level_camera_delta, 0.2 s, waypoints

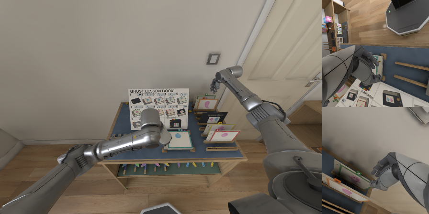R 432 489 747, 0 100 0, -2 0 100, 19, tips 16 33 134, 24 68 136, 7 68 135, -11 69 131. L -9 539 347, -16 77 62, -70 -53 47, 29, tips 15 -28 134, 25 -73 135, 7 -73 135, -11 -44 71. Base. Head -12 41. Camera 1465, 0 67 75, 100 0 0

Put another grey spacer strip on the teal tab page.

R500500500500500500499t500500500i500500500m500500500 L455504509481477489500t500499500i500500500r500500500 B501499500
